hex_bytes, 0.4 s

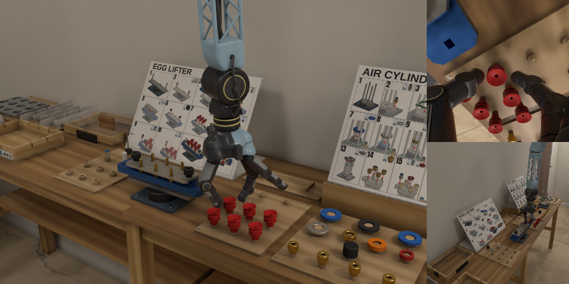R 36 542 1032, 5 100 2, 92 -5 38, 40, tips 0 -33 176, 30 122 159, 0 30 178, -30 125 157. Base. Camera 1381, 0 36 93, 100 1 0

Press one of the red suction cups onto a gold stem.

7FD7F883C800800800BD3800800800800800800800800800800800800800800800
